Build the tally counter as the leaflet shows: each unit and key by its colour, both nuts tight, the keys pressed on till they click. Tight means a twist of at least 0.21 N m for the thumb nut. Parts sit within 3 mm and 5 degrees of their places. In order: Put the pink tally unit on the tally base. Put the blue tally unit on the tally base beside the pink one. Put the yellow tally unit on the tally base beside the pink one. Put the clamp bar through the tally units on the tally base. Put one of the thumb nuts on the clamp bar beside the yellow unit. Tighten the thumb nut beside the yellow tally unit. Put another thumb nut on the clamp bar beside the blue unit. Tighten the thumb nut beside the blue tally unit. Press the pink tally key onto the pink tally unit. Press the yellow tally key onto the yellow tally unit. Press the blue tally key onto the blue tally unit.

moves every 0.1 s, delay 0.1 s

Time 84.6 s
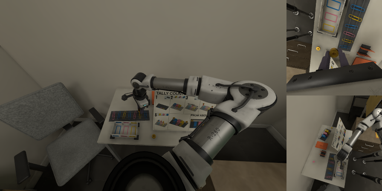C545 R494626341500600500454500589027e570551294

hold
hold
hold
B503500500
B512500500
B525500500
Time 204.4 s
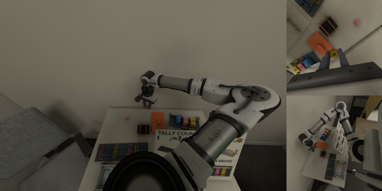C545 R509632352500600500412500548027e574552293

R550522519501483500500e507502489
R554522517500483500500e507502489
R556522513500483500500e507503489
R554520510500483499500e507503489
R552518506501484499500e507504489
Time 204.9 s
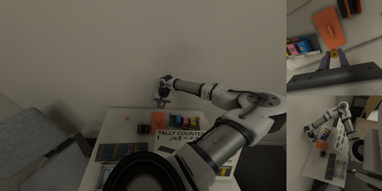C545 R536643360499600500402499520027e578553287

R548516503501486500500e506503490
R543514501500489500500e505503491
R535511500500491499500e504503493
R526508499500493499500e503502495
R517504499500495500500e502500496
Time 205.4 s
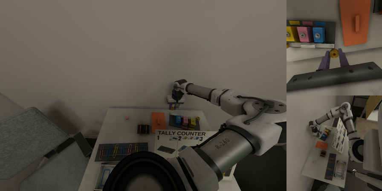C545 R558651361500600500400500498027e581556282

R508502499500497500500
hold
hold
hold
hold
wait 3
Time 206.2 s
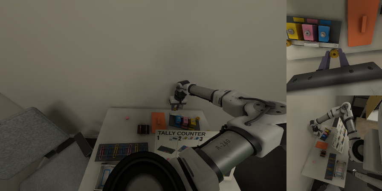C544 R563651362500600500400500494027e583555282

R500504501
R499508501
R498513502
R498516502
R499517502
R500516501
